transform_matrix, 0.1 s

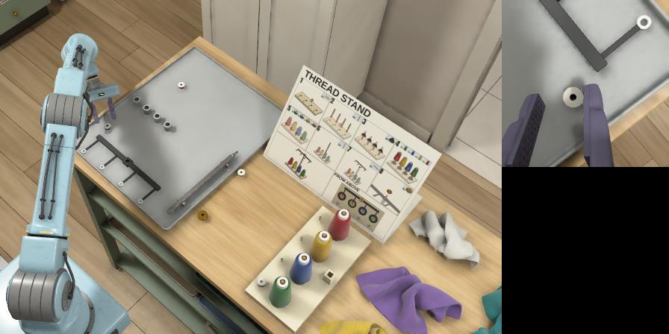R 512 364 54, -31 -54 -78, -87 50 0, 36. Base. Camera -21 -639 1464, 42 34 -84, 66 -75 2
matrix: -0.393 -0.865 -0.311 0.512 -0.678 0.501 -0.538 0.364 0.621 -0.001 -0.784 0.054; gripper: 0.036
base: 0.000 0.000 0.000

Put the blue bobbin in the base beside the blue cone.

matrix: -0.394 -0.865 -0.311 0.512 -0.679 0.502 -0.536 0.364 0.619 0.000 -0.785 0.050
